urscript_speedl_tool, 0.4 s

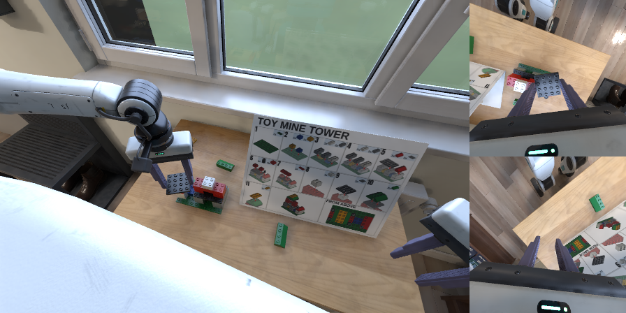R 345 417 55, 0 100 0, -46 0 89, 40. L -160 452 265, 0 100 0, -99 0 -17, 63. Base. Head 22 52. Camera 593, 0 79 61, 100 0 0

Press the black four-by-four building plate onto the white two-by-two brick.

speedl(in_tool([0.000, 0.000, 0.000, 0.00, 0.00, 0.00]), a=5) # right
rq_move(174) # right
speedl(in_tool([-0.012, -0.165, 0.003, -0.01, 0.00, 0.91]), a=5) # left
rq_move(154) # left
set_base([0.000, 0.000, 0.000])
set_head([0.00, 0.00])
